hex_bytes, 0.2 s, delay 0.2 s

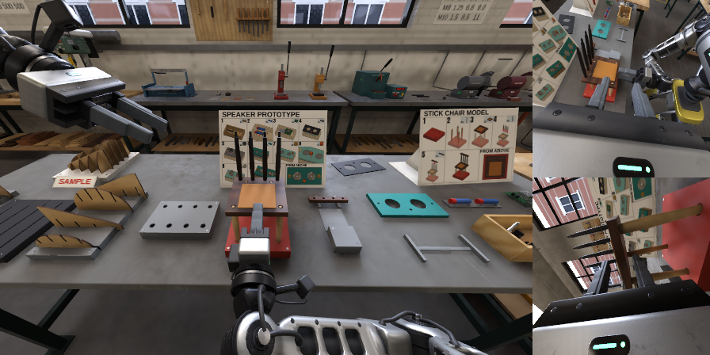R -18 293 268, 1 0 100, 0 100 0, 40. L -186 100 281, 85 53 0, 0 0 -100, 40. Base. Head 0 35. Camera 1285, 0 57 82, 100 0 0

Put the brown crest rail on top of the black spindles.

8698197B1800800800A3C800800800800800800A30800800800800800
